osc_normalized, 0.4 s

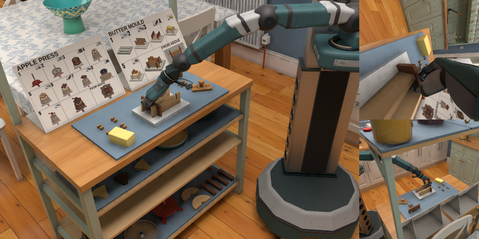R 223 -786 76, -40 -40 -82, 79 -60 -9, 5, tips 14 35 125, 21 56 125, 3 55 125. Base. Camera 1541 -466 961, -80 -12 -59, -12 99 -4

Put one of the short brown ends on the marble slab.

[-0.001, -0.003, -0.019, 0.000, 0.000, 0.000, 1.00, 0.008, -0.045, 0.017, 0.006, 0.027, 0.013, -0.004, 0.026, 0.020, 0.000, 0.000, 0.000]
